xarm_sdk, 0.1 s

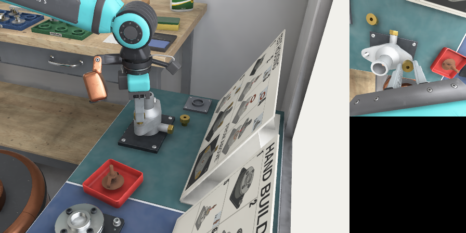R 641 237 100, 0 0 -100, 61 -80 0, 27. Camera 1038 -321 569, -39 72 -57, 87 49 3
arm.set_servo_cartesian([640.9, 236.7, 99.9, 179.8, 0.0, 37.3])
arm.set_gripper_position(208)

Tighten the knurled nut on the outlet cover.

arm.set_servo_cartesian([640.6, 236.8, 99.7, 179.8, 0.1, 54.3])
arm.set_gripper_position(316)
